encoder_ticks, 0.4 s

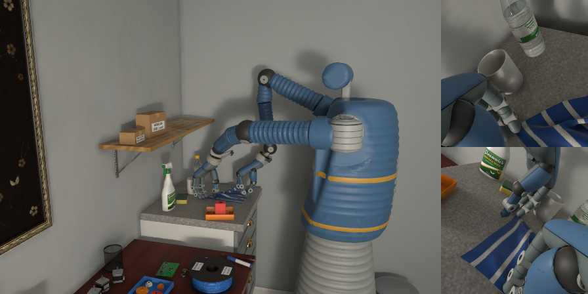R joints 121 7 -11 128 -25 43 9, 530 -340 896, -5 4 -100, 99 11 -4, 0, tips 24 68 197, 37 83 200, 7 80 199, -22 80 193. L joints 88 -18 58 45 -91 -51 52, 741 -236 905, -19 11 -98, -93 31 21, 49, tips 27 -38 198, 37 -114 200, 7 -112 200, -22 -112 193. Torso joints 400. Camera 128 1709 1637, 26 -94 -21, -96 -27 0
3428,2124,1919,3501,1759,2542,2153,0,24,68,197,37,83,200,7,80,199,-22,80,193,3052,1838,2705,2556,1018,1467,2635,49,27,-38,198,37,-114,200,7,-112,200,-22,-112,193,400

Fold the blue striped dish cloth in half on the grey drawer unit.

3427,2126,1917,3503,1756,2542,2152,0,29,93,188,36,66,194,8,72,195,-22,80,193,3049,1836,2705,2548,1021,1463,2628,49,26,-38,198,36,-114,200,7,-112,200,-22,-113,193,400
